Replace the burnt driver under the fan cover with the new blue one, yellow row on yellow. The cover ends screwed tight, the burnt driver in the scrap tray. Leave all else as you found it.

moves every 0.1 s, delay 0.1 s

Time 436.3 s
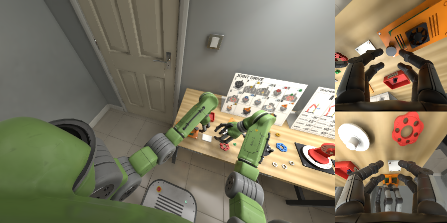C552 R576662325457589515466500406031t519476647i518524646m482523646r482477647e565626252 L548660342505600506430499572034t518524647i518475646m482476646r482524647e489614287

L494499502500458499500
L494499502500457500500
L494499501500457500500
L493499500500457500500e501496500
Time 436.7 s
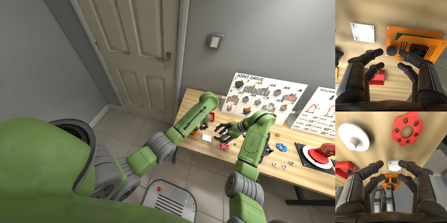C552 R576662325457589516466500406031t519476647i518524646m482523646r482477647e565626252 L546660343501600508401500516034t518524647i518475646m482476646r482524647e489611287

L493499498500458500500
L493499497500458500500
L493499496500458500500
L494499495500458500500
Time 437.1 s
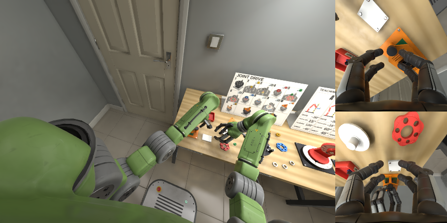C552 R576662325457589516466500406031t519476647i518524646m482523646r482477647e565626252 L543660342496600507411500454034t518524647i518475646m482476646r482524647e489608287

L495499495500457500500
L495499495500457500500
L496499495501457499500
L497499494501458499500
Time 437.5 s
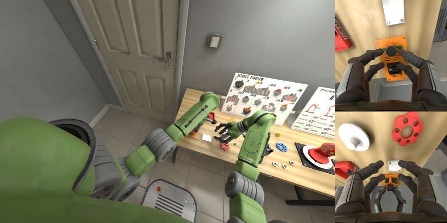C552 R576662325457589515466500406031t519476647i518524646m482523646r482477647e565626252 L541660340493600504456500410034t518524647i518475646m482476646r482524647e489604287

L497499493500458500500e501494502
L498499493499457500500e502499503
L500500494500457500500
L501500494500458500500e501500502
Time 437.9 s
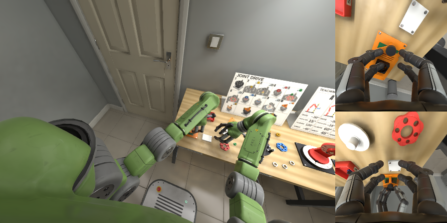C552 R576662325457589516466500406031t519476647i518524646m482523646r482477647e565626252 L541660337492600499519500402034t518524647i518475646m482476646r482524647e488601287

L502501494500458500500
L502503495500457500500e500503501
L503503495500457499500
L503503496500458499500
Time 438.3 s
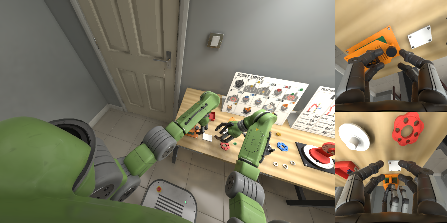C552 R576660325457589516466500406031t519476647i518524646m482523646r482477647e565625252 L543659335494600494574500432034t518524647i518475646m482476646r482524647e488599287

L503501497500467500500e501499501
L501500498500484500500
L500500499500496500500
hold
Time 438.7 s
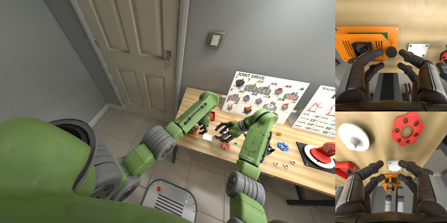C552 R576659325457589516466500406031t519476647i518524646m482523646r482477647e565625252 L544659334497600493593500464034t518524647i518475646m482476646r482524647e488598287

hold
Lt500494499i500504500m500505500r500495500
hold
Lt500494500i500504500m500505500r500495500
Lt500496500i500504500m500505500r500495500
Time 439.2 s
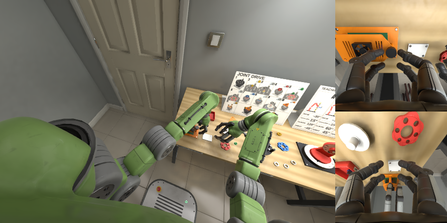C552 R576659325457589516466500406031t519476647i518524646m482523646r482477647e565625252 L544659334497600493593500464027t518520646i518477646m482479647r482521647e488598287

Lt500501500i500504500m500505500r500495500
Li500504500m500505500r500495500
Li500499500m500505500r500495500
Lm500505500r500495500
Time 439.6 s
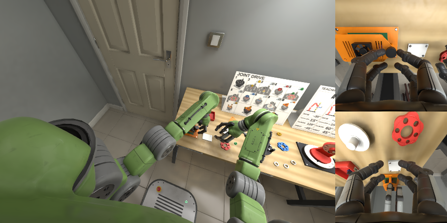C552 R576659325457589516466500406031t519476647i518524646m482523646r482477647e565625252 L544659334497600493593500464023t518520647i518481647m482485647r482515647e488598287

Lm500505500r500495500
Lm500505500r500495500
Lm500505500r500495500
Lm500505500r500495500
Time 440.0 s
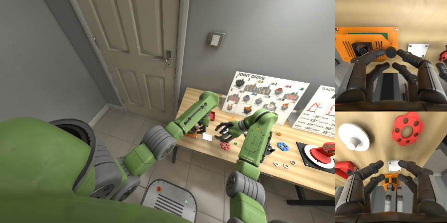C552 R576659325457589516466500406031t519476647i518524646m482523646r482477647e565625252 L544659334497600493593500464025t518520647i518479646m482490647r482510647e488598287

Lt500494498i500509497m500508496r500492496
Lt500481493i500526489m500524486r500476486
Lt501500500i500501500m500502499r500498499
Lt500489496i500516494m500518491r500482491
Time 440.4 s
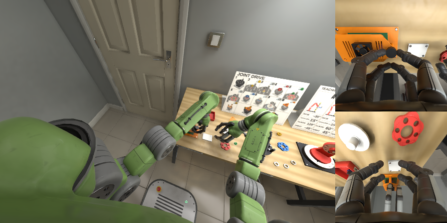C552 R576659325457589515466500406031t519476647i518524646m482523646r482477647e565625252 L544659334497600493593500464020t518518646i518482645m482495646r482505646e488598287

Lt500477489i500532484m500533479r500467479
L498499499500506500500t500470483i500541474m500541468r500459468
L497499500500516500500e501506501
L496499500500523500500t500470484r500459468
L496498501500525500500t500471484
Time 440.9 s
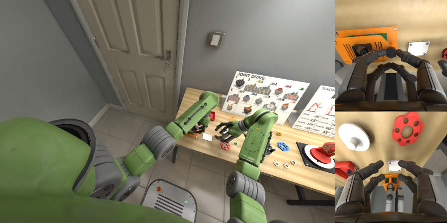C552 R576659325457589516466500406031t519476647i518524646m482523646r482477647e565625252 L544659334496600493589500454018t518516645i518483645m482496645r482505646e488599287

L496499501500525500500i500541475
L496498501500525500500
L496498502500526500500
L497499502500526500500
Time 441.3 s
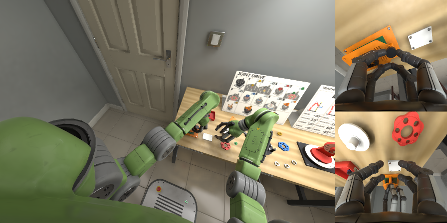C552 R576658325457589515466500406031t519476647i518524646m482523646r482477647e565624252 L542658335494600495566500425018t519516645i518483645m482495645r482505646e488600287

L497498502501525499500
L498498503501525499500e501509501
L498499503500526500500
L499499503500526500500
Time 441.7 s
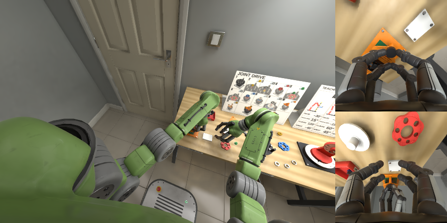C552 R576658325457589516466500406031t519476647i518524646m482523646r482477647e565624252 L541658336493600498533500406018t518516645i518483645m482495645r482505646e488603287

L499499503500525500500
L499498503500525500500
L499498504500525500500
L500499503500525500500
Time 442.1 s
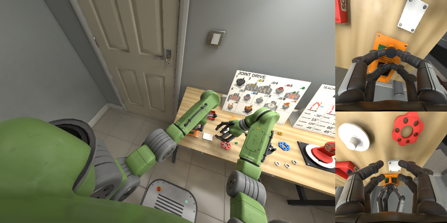C552 R576657325457589516466500406031t519476647i518524646m482523646r482477647e565624252 L541657338492600501495500400018t518516645i518483645m482495645r482505646e489605287

L500499503500525500500
L500499503500525500500
L500499503500525499500
L501499502500526500500e501510501
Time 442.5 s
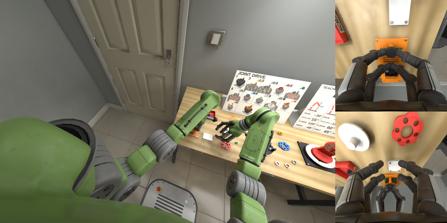C552 R576657325457589516466500406031t519476647i518524646m482523646r482477647e565624252 L541657340492600503458500409018t518517645i518483645m482495645r482505646e489607287

Re500496500 L501498502500525500500
L502498502500525500500
L502499502500525500500
L502498501500526499500
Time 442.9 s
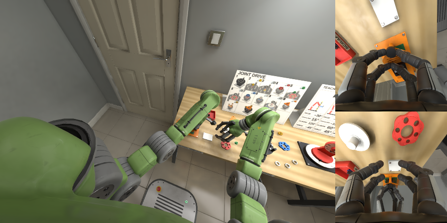C552 R576657325457589515466500406031t519476647i518524646m482523646r482477647e565623252 L542657341494600506427500432018t518517645i518483645m482495645r482505646e489610287

L502498501500526499500
L502499501500525500500
L503499501500525500500
L503499500500525500500
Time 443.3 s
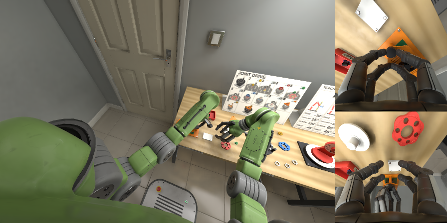C552 R576657325457589515466500406031t519476647i518524646m482523646r482477647e565623252 L543657342497600508407500464018t518516645i518483645m482495645r482505646e489612287

L503499500500525500500
L503499499500525500500
L502499499500526500500
L503499499500526500500e501508502
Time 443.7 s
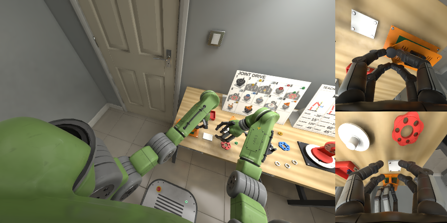C552 R577657325457589515466500406031t519476647i518524646m482523646r482477647e565623252 L545657343500600508400500501018t518516645i518483645m482495645r482505646e490614288

L503499498500525500500
L503499498500525500500
L503499497500525500500
L502499497500525500500
